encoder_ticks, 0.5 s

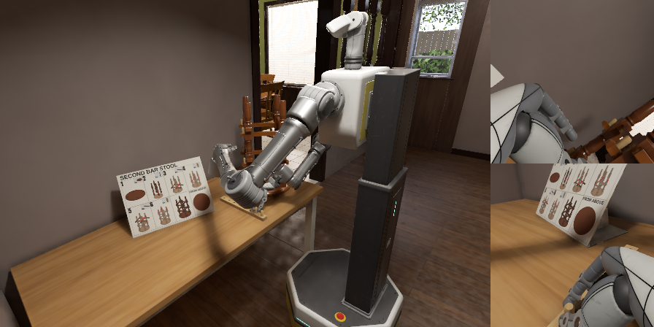R joints 33 15 -93 84 -16 -33 114, 401 191 641, -20 54 -82, 93 37 2, 0, tips 17 39 134, 20 61 135, 7 47 71, -11 45 63. L joints 10 51 -23 111 125 -19 16, 575 168 932, 1 -100 0, -100 -1 0, 14, tips 15 -30 134, 16 -72 136, 7 -47 80, -11 -44 71. Torso joints 726. Base. Camera -406 1129 1411, 63 -68 -39, -75 -67 -4
2420,2217,993,3009,1865,1672,3342,0,17,39,134,20,61,135,7,47,71,-11,45,63,2164,2624,1781,3316,3469,1837,2231,14,15,-30,134,16,-72,136,7,-47,80,-11,-44,71,726,0,0,2048

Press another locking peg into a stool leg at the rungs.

2421,2217,994,3007,1865,1674,3341,0,21,60,126,21,41,127,7,48,68,-11,45,61,2164,2624,1781,3316,3469,1838,2231,13,15,-30,134,16,-72,136,7,-47,79,-11,-44,71,726,0,0,2048
